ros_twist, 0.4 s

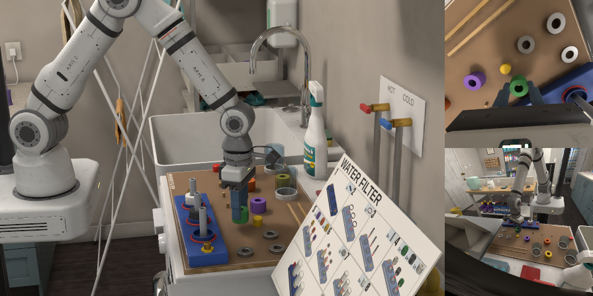R 537 -131 59, 0 0 -100, -39 -92 0, 38. Base. Camera 450 -1549 708, 3 94 -33, 100 -5 -3

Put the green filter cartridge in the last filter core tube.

twist: {linear: {x: -0.089, y: -0.104, z: 0.181}, angular: {x: 0.00, y: 0.00, z: 0.00}}
gripper: {position: 0.028}
cmd_vel: {linear: {x: 0.000, y: 0.000}, angular: {z: 0.000}}
